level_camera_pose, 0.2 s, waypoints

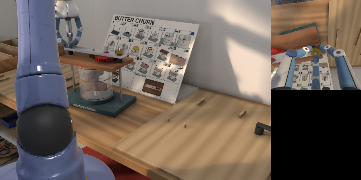R -238 262 1053, 0 100 0, -27 0 96, 23, tips 0 -20 147, 17 10 147, -17 9 146. Base. Camera 475, -1 39 92, 100 1 0
R440566513500600500473500596023t500500500i500500500m500500500 B500500500

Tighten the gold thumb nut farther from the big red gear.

R440566513500600500480500598008t500514494i488490493m510490494
